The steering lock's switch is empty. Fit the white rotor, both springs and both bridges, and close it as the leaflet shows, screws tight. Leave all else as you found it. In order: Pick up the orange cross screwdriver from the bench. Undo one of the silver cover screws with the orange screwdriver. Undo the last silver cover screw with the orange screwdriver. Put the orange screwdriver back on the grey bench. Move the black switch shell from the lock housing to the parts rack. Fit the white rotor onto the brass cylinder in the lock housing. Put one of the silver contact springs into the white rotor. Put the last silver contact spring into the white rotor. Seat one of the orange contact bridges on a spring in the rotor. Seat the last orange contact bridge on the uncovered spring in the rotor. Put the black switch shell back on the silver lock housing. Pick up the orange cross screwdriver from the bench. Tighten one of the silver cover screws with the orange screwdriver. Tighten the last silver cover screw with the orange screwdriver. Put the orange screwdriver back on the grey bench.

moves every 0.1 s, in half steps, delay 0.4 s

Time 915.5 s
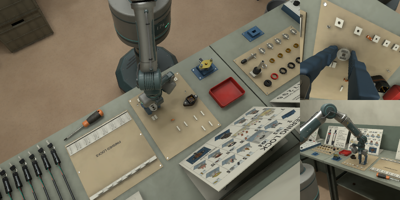C563 R498739362507600505581491558035e489610429

R562478599502436498500
R565478598502436498500
R573476589502436500500
R583476579502434500500
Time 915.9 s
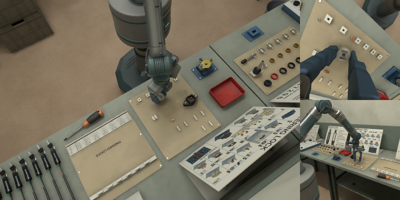C563 R507733376504600505560493580035e495600437

R594476563502434500500
R602474550502436498500
R602474544502440498500
R594478540502444498500
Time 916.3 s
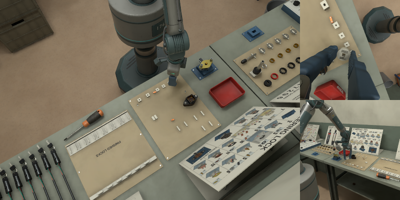C563 R521729396501600507516493598035e503591449

R578488531502454498500
R557500523502466498500
R530514512502482498500
R509520504
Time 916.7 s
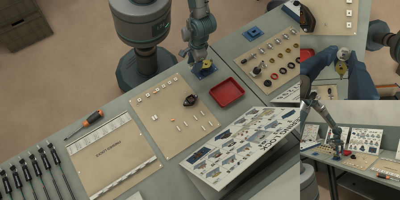C563 R542724408497600507468492595035e514588458

R500514502
hold
hold
hold
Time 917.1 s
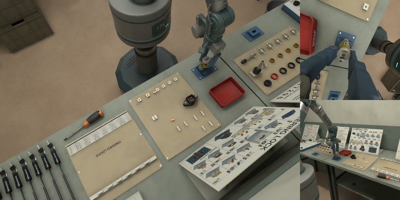C563 R555724413495600507445491583035e521589460

R500498500
hold
hold
hold
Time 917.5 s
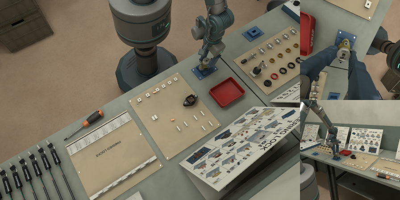C563 R555726414495600508445491583035e521590459

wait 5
R500494502498500502500
R500492500497502504500
R500498500
R500504500500500502500
hold
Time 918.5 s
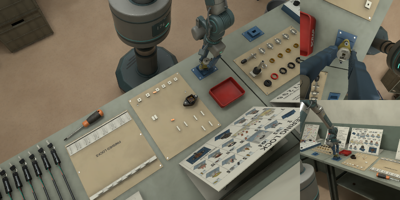C563 R555726413495600508445491583035e521590459

hold
R497498504
hold
hold
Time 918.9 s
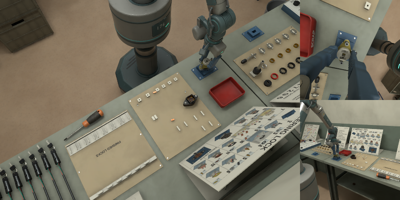C563 R555726413493600507446491583035e522590459

R500502502
R500506502
R500508502
R500506502
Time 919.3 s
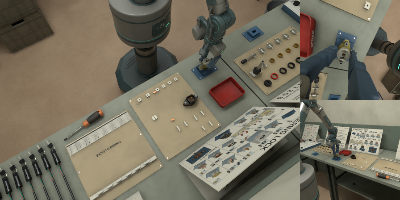C563 R555726413493600507445491583035e522590459

R500506502
R500506502
R498506502
R498506502
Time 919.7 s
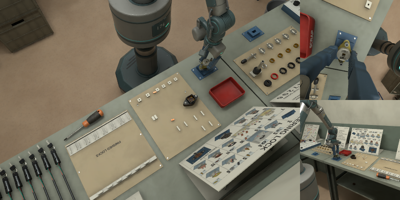C563 R555728413493600507445491583035e523591458

R500498502
hold
hold
hold
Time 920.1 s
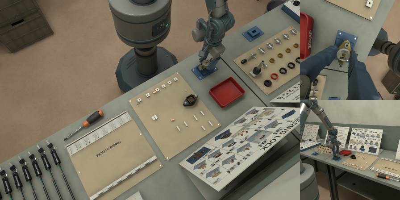C563 R555730413494600507445491583035e523592458

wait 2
R498498502500500500514
R498498502500500500509
hold
R500498502
hold
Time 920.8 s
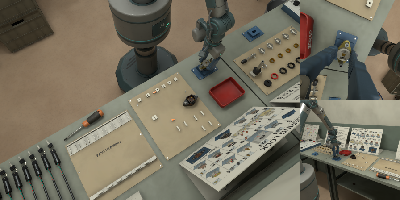C563 R555730413493600507445491583035e523592458

R499496504
hold
R497496504
hold
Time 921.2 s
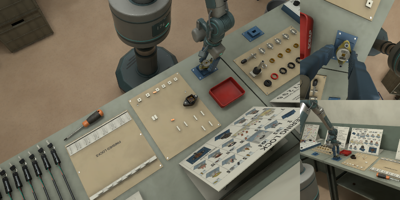C563 R555730413493600507446491583044e523592458

hold
hold
R498476500
R495456495500506500500
R481454470497536504500
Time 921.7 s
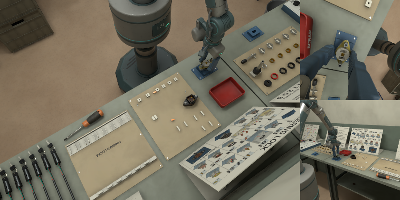C563 R554729414493600507446491583044e523592458

R466466443495568507500
R456478422493588507500
R451488413492594509500
R450494411492596509500
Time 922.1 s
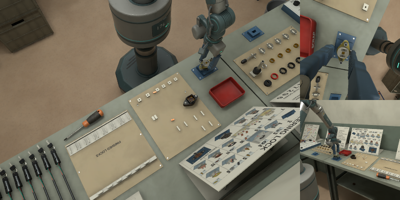C563 R554724412494600507450491586044e521589460

R452498411490596510500
R450498411490596510500
R450498411488596510500
R450498411488596510500
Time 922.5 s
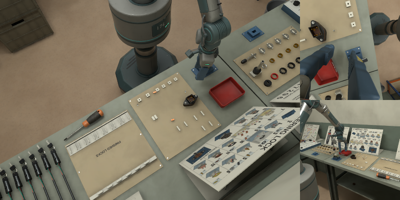C563 R544720395492599507513494599044e516591454

R451498413488596510500
R453498414488596510500
R453502414488596510500
R459524425488592510500
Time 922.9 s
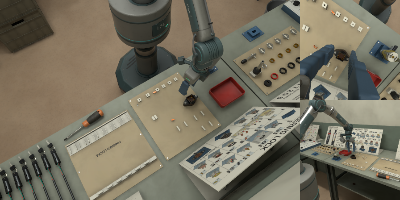C563 R534720375490599507576503565044e512599443

R465546440488584510500
R474550454488572510500
R480542466490558508500
R491532482493532505500
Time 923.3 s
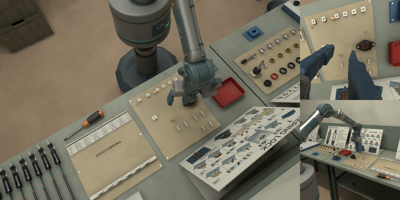C563 R524721355489599509599512498044e508610432

R497526495496510501500
R500512502
hold
hold
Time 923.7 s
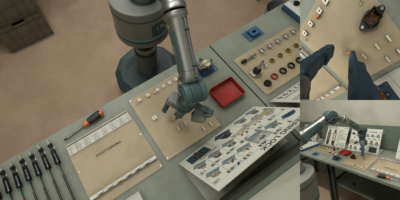C563 R519731345487599509585516450044e507623423

R499498504500500500492
hold
hold
hold
hold
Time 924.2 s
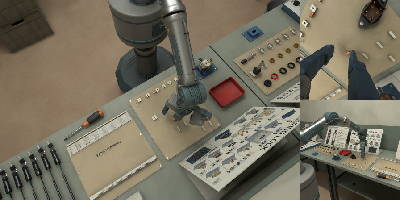C563 R519734345487599508584516449044e507625422

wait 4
R504508503
R506518503
R504522503
R500516502
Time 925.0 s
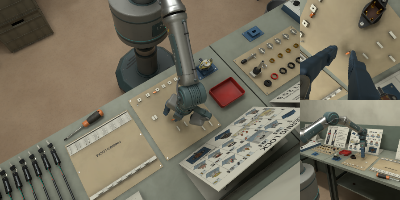C563 R518734345487599508584516449036e507626422

R500508502
hold
hold
hold
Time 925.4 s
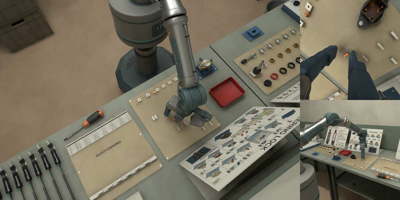C563 R519738345486599509584516449036e507628421

R499498504
R500504502
R500508502
R500508502
R499504504
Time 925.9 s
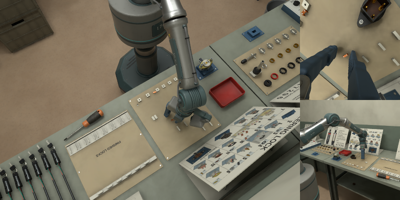C563 R519739345487599508584516449036e507628420

R500496502
hold
hold
hold
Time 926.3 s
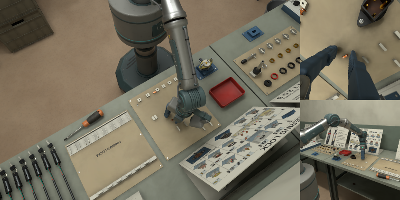C563 R519740345487599508584516448036e507629420

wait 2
R495496507
R490494510
R488494512
R486496510
